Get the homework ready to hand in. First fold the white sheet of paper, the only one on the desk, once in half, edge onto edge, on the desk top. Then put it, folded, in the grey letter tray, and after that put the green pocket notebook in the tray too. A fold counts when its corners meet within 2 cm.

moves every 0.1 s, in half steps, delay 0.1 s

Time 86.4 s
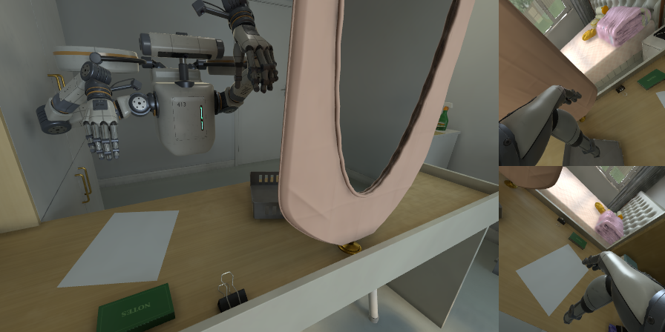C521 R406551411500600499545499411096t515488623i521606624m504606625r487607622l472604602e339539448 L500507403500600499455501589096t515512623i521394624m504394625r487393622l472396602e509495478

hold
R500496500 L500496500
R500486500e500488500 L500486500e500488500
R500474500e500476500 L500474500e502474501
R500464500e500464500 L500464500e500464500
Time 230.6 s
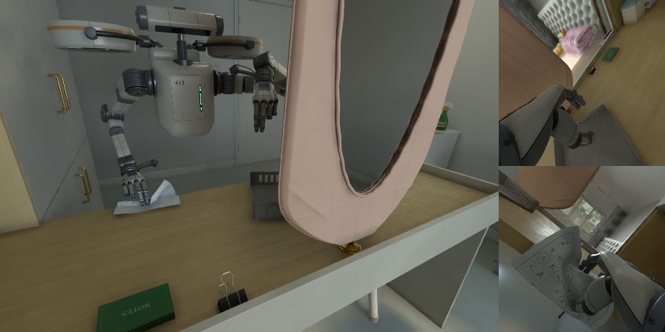C521 R406613439532580450543441432062t515509624i524587625m507585625r490540566l479540559e348545518 L510539441500600498499502600055t515488624i524418626m506418625r490460566l479461559e545512522

Rm499501500
R500502500t501498500
Rt501499500i500498500
Rt501500500i499497500 L496502499t500495500i500505500m500505500
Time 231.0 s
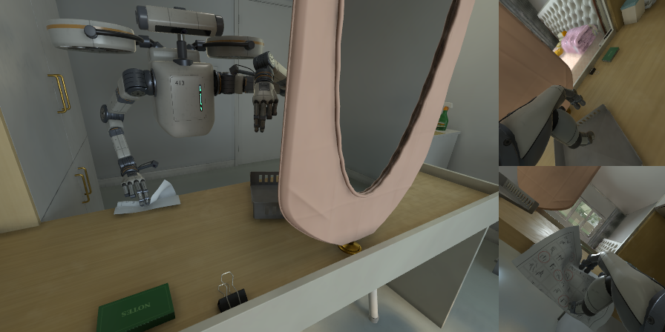C521 R406613439532580449543440433066t515506624i524587625m506586625r490540566l479540559e348546518 L510539441500600498499502600055t515488624i524418626m506418625r490460566l479461559e545512522

Rt500501500 L478510500500504500500
L454518501503508499500t500495500i500505500m500505500
Ri500496500m501500500 L428528500504512501500t500496500i500506500m500505500
Rt500502500m501499500 L408536501504514501500t500496500i500506500m500505500
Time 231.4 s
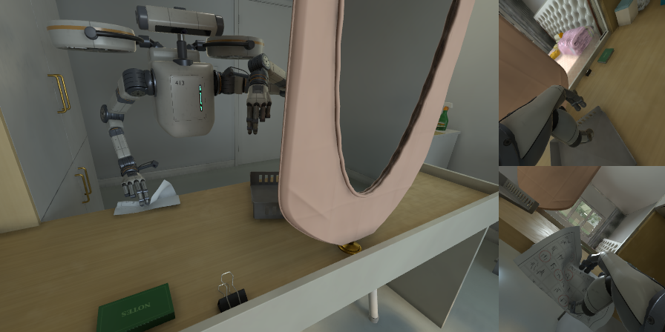C521 R406613439532580449543440433066t515506624i523587625m506586625r490540566l479540559e348546518 L505541441500600499502501600045t515483624i524423626m506423625r490460566l479461559e545513519

L401538501503514499500t500496500i500506500m500505500
L399538500503516499500t500496500i500506500m500505500
Ri500496501 L402538500504516501500t500496500i500506500m500505500
L403538501504516501500t500496500i500506500m500505500e461512421
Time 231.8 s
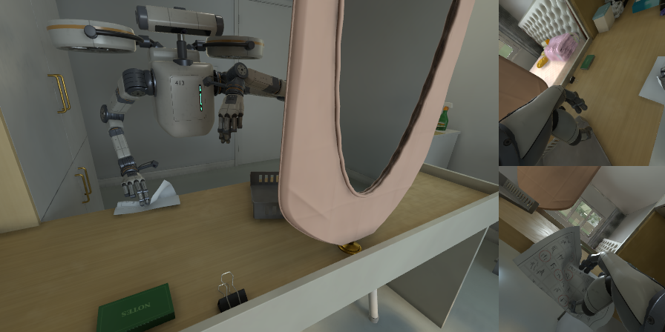C521 R406613439532580449543440433064t515507624i524586625m506586625r490540566l479540559e348546518 L481551441500600502515498599032t515478624i524432626m506430625r490460566l479461559e541517504

L403538501503514499500t500496500i500506500m500505500
L402538500503516499500t500496500i500506500m500505500
Rt500501501 L402538500504516501500t500495500i500506500m500505500
L401538501504516501500t500495500i500506500m500505500
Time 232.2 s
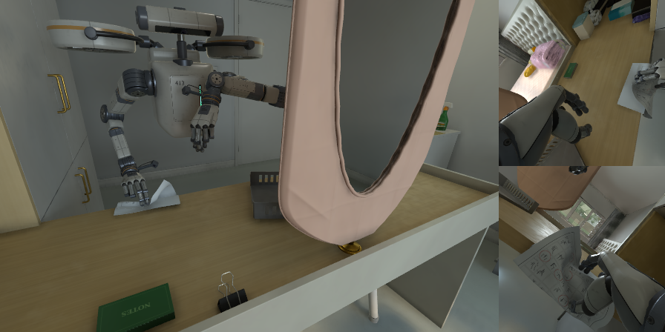C521 R406613439532580449543440433063t515507624i524586626m507586625r490540566l479540559e348546518 L459559442501600505527494596021t515474624i524439626m506437625r490460566l479461559e531520487

Ri500496500 L402538502503514499500t500495500i500507500m500505500
Ri500499500 L402540502503514499500t500495500i500507500m500505500
Rt500505500i500498500m500497500 L408544501503514499500t500495500i500506499m500505500
Rt500509499i500496499m500495499r500500497l500500497 L418546501503512499500t500495500m500505500
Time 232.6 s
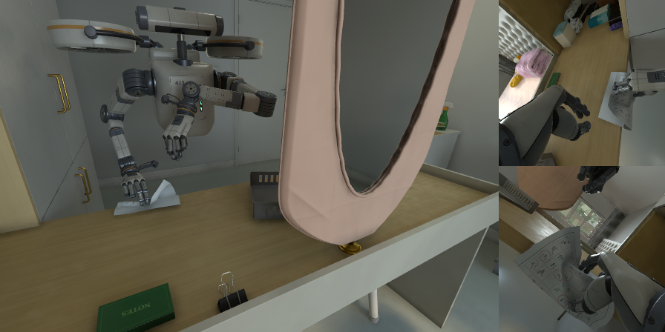C521 R406613439532580449543440433063t515508625i524586626m507586625r490540566l479540559e348546518 L438568442503600508537491592007t515467624i524447626m506443625r490460566l479461559e515526473

Rt500511499i499495500m500494499 L436548503t500495500m500505500
Ri499494500m500494499r500500497l501500497 L455550503500504500500t499495500m500504500
Ri500494500m500494500r500500497l501501498 L466552504t499495500e473522497
Rt500501500l501501498 L476552503t500495500
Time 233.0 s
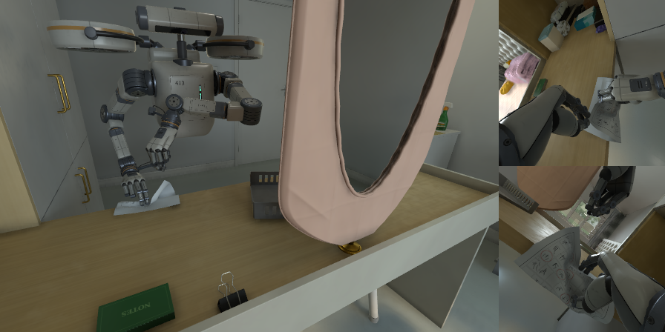C521 R406613439532580449543440433052t515517624i524585625m507583625r490540563l479540556e348546518 L426577442504599509542490590000t515462625i524450625m506448626r490460566l479461559e502532468

Rr500501498l500500498 L486546503t501495499i499502500m500503499
Rt500499500l500500499 L496540499t501491497i499504499m499505498r500500498l500500498
Rt500499500r500501500l500500501 L500538500t501494497i499503498m500503498r500500497l501500497
Rt500499500r500501501 L503536499t500497499i500501499m500501499r500500497
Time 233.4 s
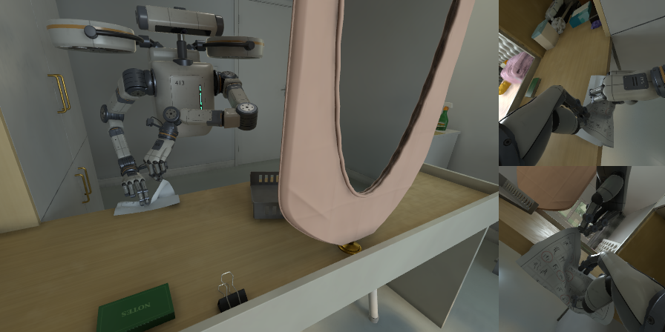C521 R406613438532580449543439433050t515517624i524583625m507581625r490541560l479540554e348546518 L422589443504599509542490590000t515458624i524450626m506450625r490460564l479461558e499537468

Rt500499500r500500502l500499502 L501522498t500497499i499501499m500501499r500499498l500499498
Ri500497500r500500502l500499502 L500508500t500496499i499504499m500503499r500499498
Rt500499500 Lt501492497i499506498m499505498
Rr500500502 Lt501488496i498507498m499507497r500500497l500500498
